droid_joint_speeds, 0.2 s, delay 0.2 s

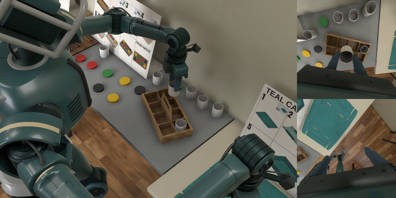R joints 95 54 -75 84 -89 109 -150, 500 -344 343, 0 0 -100, 0 -100 0, 110. L joints 55 47 -54 105 69 -104 62, 448 241 170, 0 1 -100, 25 -97 0, 40. Torso joints 436. Base. Camera 269 -727 1124, 6 68 -73, 100 -8 1

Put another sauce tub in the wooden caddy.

[0.00, 0.00, 0.00, 0.00, 0.00, 0.00, -0.01, 0.00, -0.20, -0.09, -0.13, -0.16, -0.24, 0.26, -0.06, 0.66, 0.000, 0.000, 0.000, 0.00]
